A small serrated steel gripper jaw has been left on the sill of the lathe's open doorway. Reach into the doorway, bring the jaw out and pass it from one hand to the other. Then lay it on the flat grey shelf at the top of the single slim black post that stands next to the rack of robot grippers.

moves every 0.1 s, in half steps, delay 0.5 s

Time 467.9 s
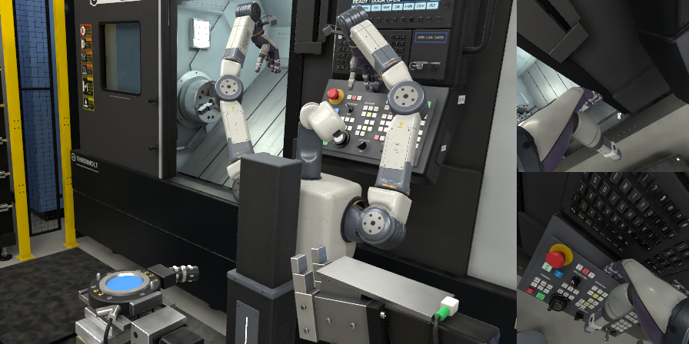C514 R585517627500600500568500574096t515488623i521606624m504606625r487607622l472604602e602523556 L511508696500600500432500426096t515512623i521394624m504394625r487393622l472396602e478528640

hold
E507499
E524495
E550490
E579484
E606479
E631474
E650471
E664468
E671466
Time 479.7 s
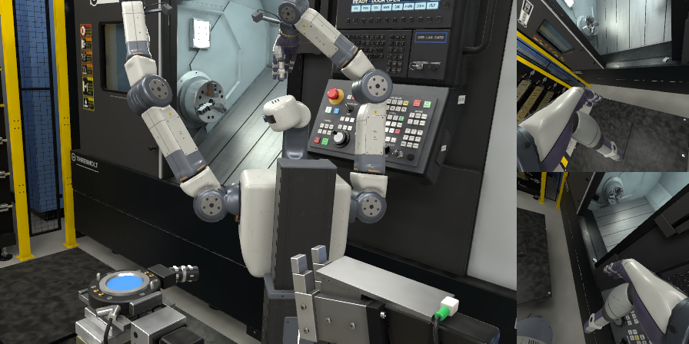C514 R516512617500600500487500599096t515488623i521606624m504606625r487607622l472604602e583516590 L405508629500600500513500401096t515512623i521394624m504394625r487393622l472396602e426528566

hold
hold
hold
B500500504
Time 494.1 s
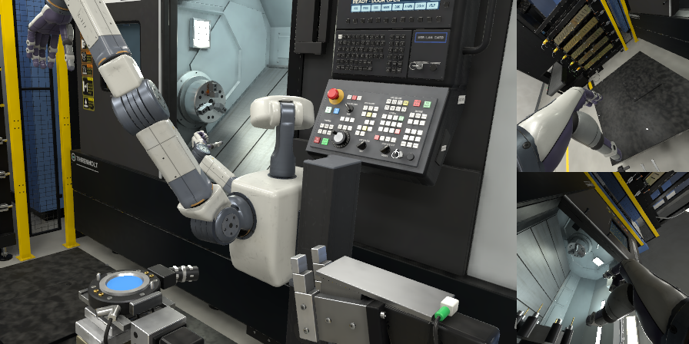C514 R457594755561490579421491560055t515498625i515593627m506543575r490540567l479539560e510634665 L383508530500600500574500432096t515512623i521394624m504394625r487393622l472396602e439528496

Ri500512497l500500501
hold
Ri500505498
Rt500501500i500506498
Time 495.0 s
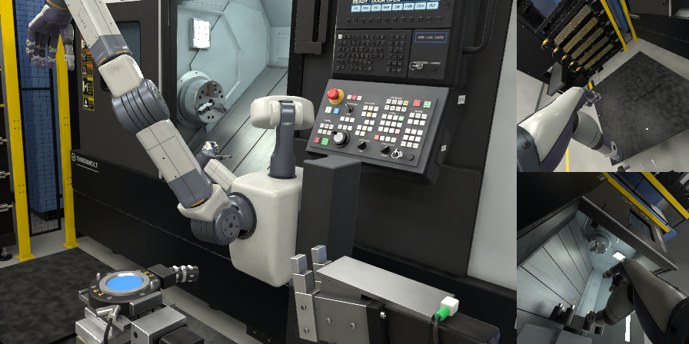C514 R466605758568506573428490568052t515501624i515593627m506544574r490540566l479539559e511636665 L383508530500600500574500432096t515512623i521394624m504394625r487393622l472396602e439528496

R532538506489510511500t500518500i500492501m500500498r500500498l500500498
R547556508484516516500t500502500i500498499m499500500r500500501l501500500
R553560509482518516500t500498500m500500501r500500501
R554560507482518518500t500497500i500504499m500500501r500500501
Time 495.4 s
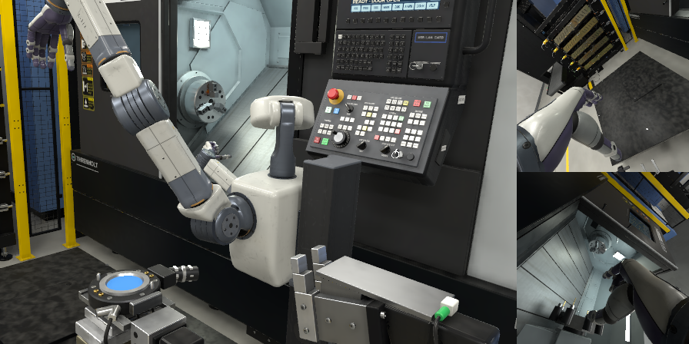C514 R466605758568506573428490568052t515501624i515594627m506543574r490540566l479539560e511636665 L383508530500600500574500432096t515512623i521394624m504394625r487393622l472396602e439528496

R554558507482518518500t500509500i500497501m501500498r500500498l500500499
R552558502484518516500t500501500i500496500m500500499r500500499l499500500
R549556498484520516500t500499500i500498499m500500501l500499500
R547558496484520516500t500500499i500502500m500500501r500500501l500500501
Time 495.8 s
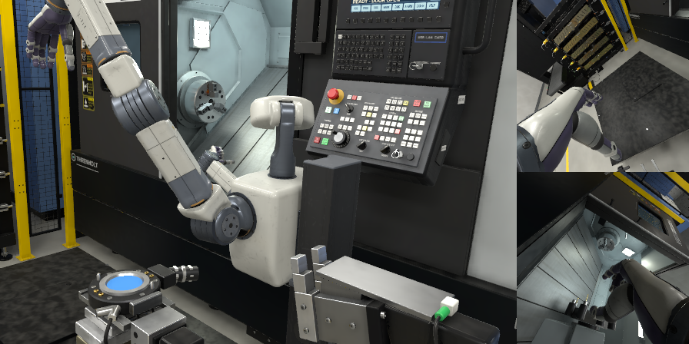C514 R474615759573520565435491576044t515508625i515591626m506543574r490540566l479539560e513639664 L383508530500600500574500432096t515512623i521394624m504394625r487393622l472396602e439528496

R547558496484520516500t501513499i500493501m500500498r500500499l501500498
R547556496484520516500t500501500i500497500m500501500r500500501l501500500
R549558494484520516500t500500501i500502499m500500501
R537544496486516512500t500509499i500491499m500500499r500500499l500500499
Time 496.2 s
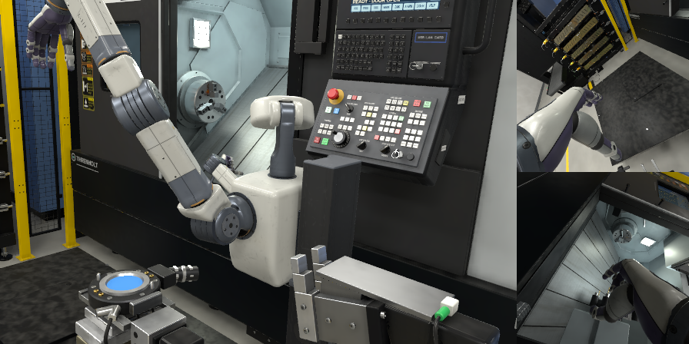C514 R485627759578536552447493584041t515510625i515589626m506543574r490540565l478539559e516643664 L383508530500600500574500432096t515512623i521394624m504394625r487393622l472396602e439528496

R518522498t500496500i500498500m500500501r500501500l500501500
Ri500497500
Rm500500501r500500501l500500501
hold
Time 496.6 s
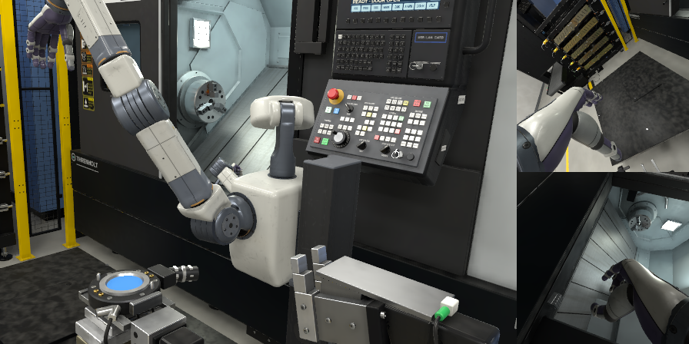C514 R495640758579550536459498591037t515514625i515587626m506544574r490540566l479539559e518646663 L383508530500600500574500432096t515512623i521394624m504394625r487393622l472396602e439528496

R504502502t500500499i500501500
R517518506t500506500i500496500m500500499r500500499l500500499
R533534512500498500500t500501500i500501500m500499500r499500500l501500500
R538542515t500504500i500497499m500500499r500500499
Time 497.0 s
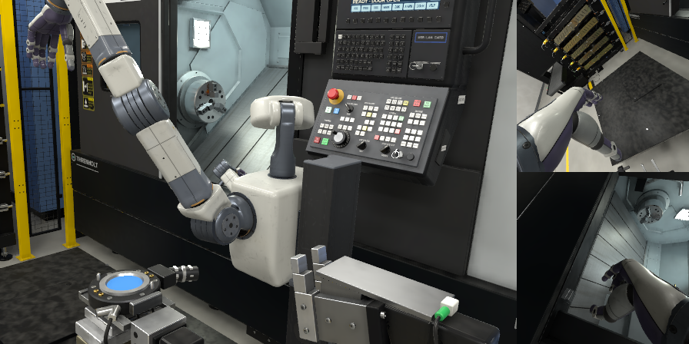C514 R497643757579553532463500593036t515512625i515584626m506544574r490541566l479539559e518646663 L383508530500600500574500432096t515512623i521394624m504394625r487393622l472396602e439528496

R540540515500498500500t500498500i500500499m500500501r500500501l500500501
R538540515500496500500t500498500
R538542515
R538542515t500499500
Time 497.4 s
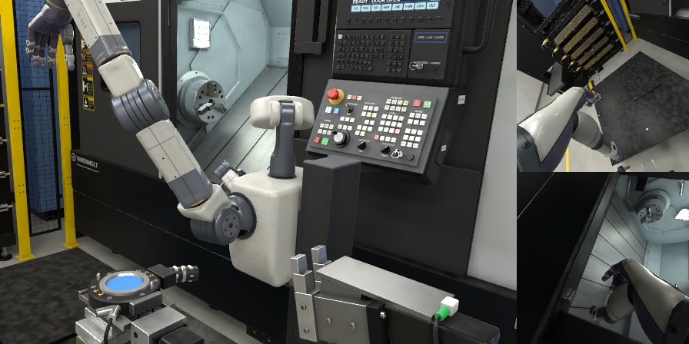C514 R501646758579553532462500593034t515514624i515582626m506544574r490540565l479539559e521648663 L383509530500600500574500432096t515512623i521394624m504394625r487393622l472396602e439528496

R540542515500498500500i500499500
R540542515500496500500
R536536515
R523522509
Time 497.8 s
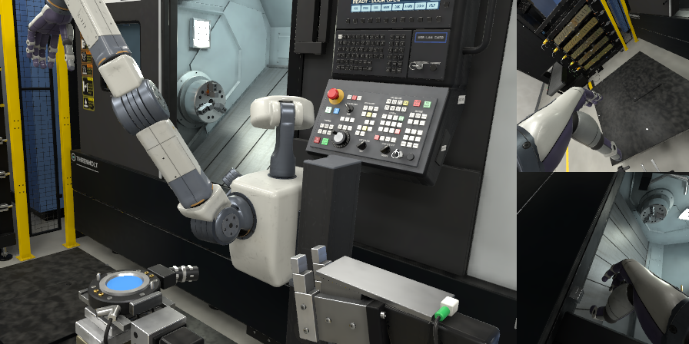C514 R509655762578553533460500592036t515512624i515582625m506544575r490540566l478539560e527653662 L383508530500600500574500432096t515512623i521394624m504394625r487393622l472396602e439528496

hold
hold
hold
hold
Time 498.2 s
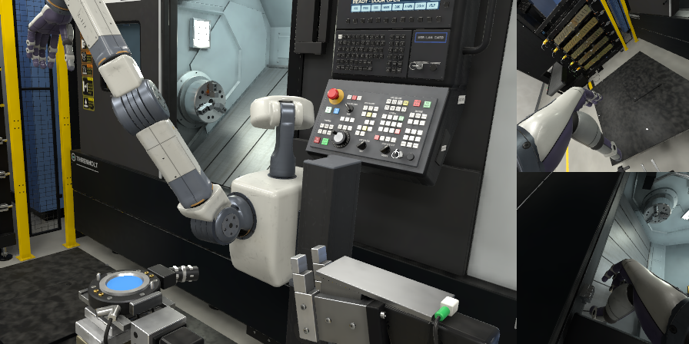C514 R516662764577553535459500591035t515512624i515581625m506544575r490540566l478539560e532656661 L383508530500600500574500432096t515512623i521394624m504394625r487393622l472396602e439528496

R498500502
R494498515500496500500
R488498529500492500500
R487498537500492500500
